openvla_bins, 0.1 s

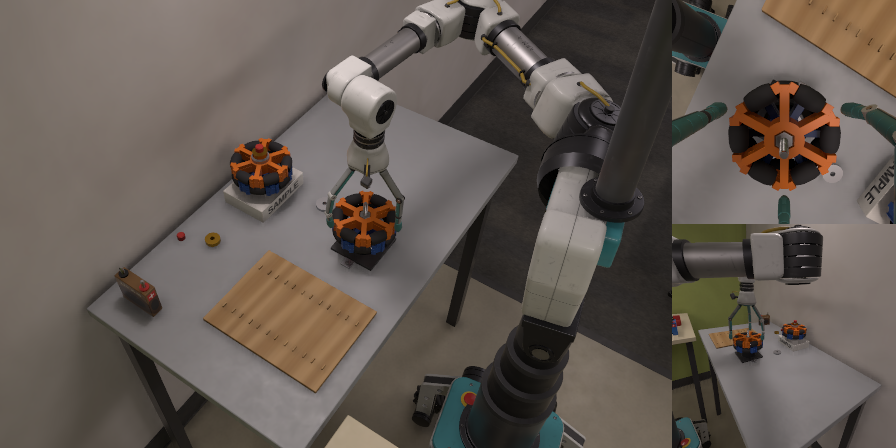R 63 -28 1361, 0 65 76, -83 -43 37, 148, tips 0 -80 200, 69 41 199, -70 40 199. Base. Camera 1931, 0 -65 -76

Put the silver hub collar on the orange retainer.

128 125 125 128 128 128 216 128 128 128 128 128 128 128 128 128 128 128 128
